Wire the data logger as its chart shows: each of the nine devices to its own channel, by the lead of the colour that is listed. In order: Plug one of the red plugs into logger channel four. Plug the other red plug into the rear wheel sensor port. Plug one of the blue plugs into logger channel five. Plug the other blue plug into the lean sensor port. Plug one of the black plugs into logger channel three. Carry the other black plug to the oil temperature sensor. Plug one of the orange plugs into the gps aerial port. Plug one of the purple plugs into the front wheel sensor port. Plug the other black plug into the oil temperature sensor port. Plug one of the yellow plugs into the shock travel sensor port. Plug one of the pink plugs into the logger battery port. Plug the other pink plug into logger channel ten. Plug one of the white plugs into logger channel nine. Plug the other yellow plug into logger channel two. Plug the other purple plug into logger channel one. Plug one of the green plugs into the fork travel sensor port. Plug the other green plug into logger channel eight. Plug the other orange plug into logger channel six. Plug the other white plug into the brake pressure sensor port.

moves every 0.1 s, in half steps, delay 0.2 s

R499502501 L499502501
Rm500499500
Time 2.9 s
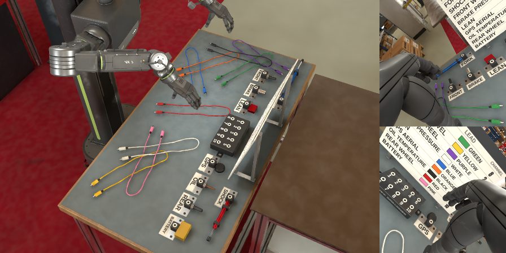C552 R493782506500600501593500464081t513490603i518589604m503589605r489590602l476588586e399721495 L526769594500600500407500536081t513510603i518411604m503410605r489410602l476412586e502730679

Ri498500500m500484499r500491501l500498501
Ri496500500m500463488r500464495l502480506
R497500503i496500500m501453468r502446473l505455497
Ri497500500m502464463r502456456l506448473
Rm501484473l503467461
Rm501496488l502489470
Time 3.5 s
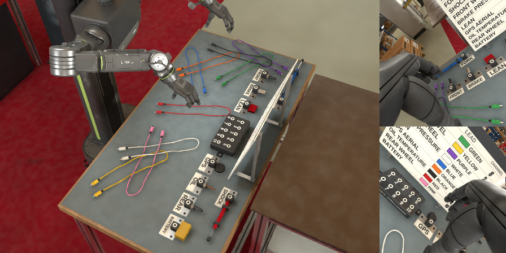C552 R492782506500600501593500464065t513490603i514589604m504545585r490543588l479554589e399721495 L526769594500600500407500536081t513510603i518411604m503410605r489410602l476412586e502731679

Rm500499494l500500486
Rm500500496r500501496l501500495
Rl500501497 B502496499
Rr500501497l500500499 B506487495
Rl500500499 B512474490
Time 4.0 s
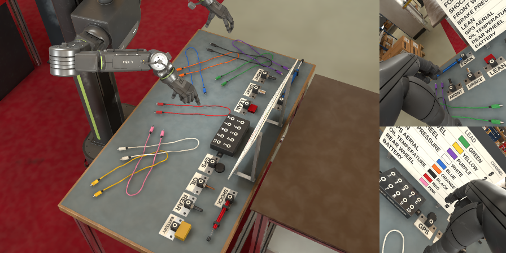C552 R492782506500600501593500464061t513489603i513589604m505537563r491533558l482532551e399721495 L526769594500600500407500536081t513510603i518411604m503410605r489410602l476412586e502731679

B517462486
B521453483
B523448481
B524446480
B523447480
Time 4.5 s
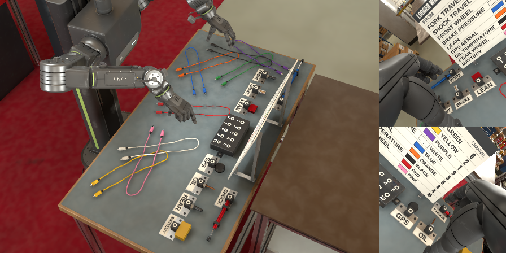C552 R487782477500600501591500459061t513489603i513589604m505537563r491534556l482532550e393721472 L526770563500600500409500541081t513510603i518411604m503410605r489410602l476412586e507731649

B521452482
B517460486
L499500507 B513471489
B507484494
hold
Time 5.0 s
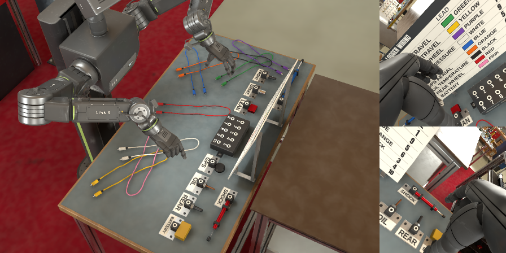C552 R480782446500600501589500454061t513489603i513589604m505537563r491534556l482532550e386721449 L523769531500600501411500546081t513510603i518411604m503410605r489410602l476412586e509730621

hold
hold
hold
hold
hold
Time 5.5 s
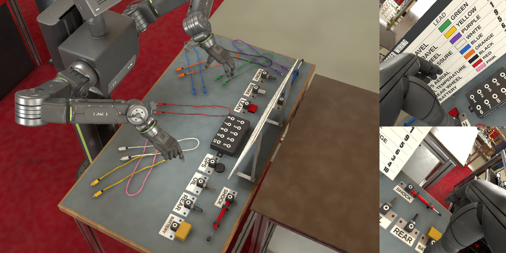C552 R479781445500600500588500453061t513489603i513589604m505537563r491534556l482532550e385721445 L523769529500600500412500547081t513510603i518411604m503410605r489410602l476412586e509730615

hold
hold
R499498504 L499498504
R499490501e503486500 L499490501e500486497
R499474501e503470500 L499474501e500470497
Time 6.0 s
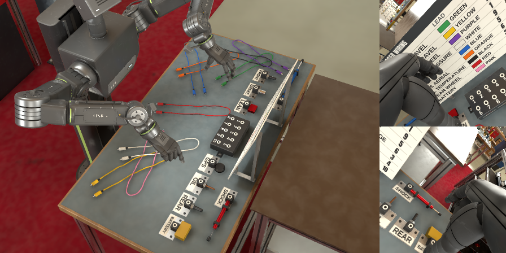C552 R479782445500600501588500453061t513489603i513589604m505537563r491534556l482532550e385721445 L523769528500600500412500547081t513510603i518411604m503410605r489410602l476412586e509730615

R499456501e501454501 L499458501e500454497
R497442503e500446503 L497444503e499446499
R499438501e500444503 L499438501e497444497
R499442501e501446501 L499442501e499446499
R499448501e501446501 L499448501e500448497
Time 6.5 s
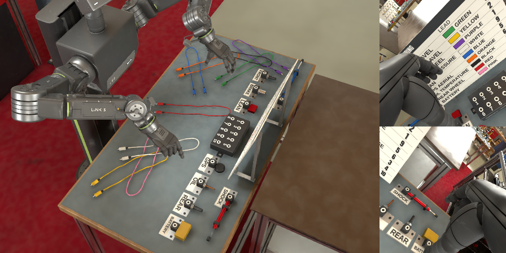C552 R479773444500600501588500453061t513489603i513589604m505537563r491534556l482532550e385714445 L523761528500600500412500547081t513510603i518411604m503410605r489410602l476412586e509724615

R500450503e501446501 L499450501e499448499
R500450503e501448501 L499452501e499448499
R499454504e503450500 L497454503e499450499
R497452503e503450500 L497452503e501450499
R497452503e503448500 L499452504e501448499
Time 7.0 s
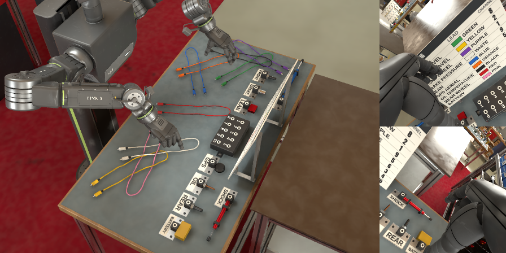C552 R479761444500600501588500453061t513489603i513589604m505537563r491534556l482532550e385703446 L523749528500600500412500547081t513510603i518411604m503410605r489410602l476412586e509712615

R499454501e503446500 L500456503e501448499
R499468501e504454499 L499468501e501456499
R499484501 L499482501
hold
hold
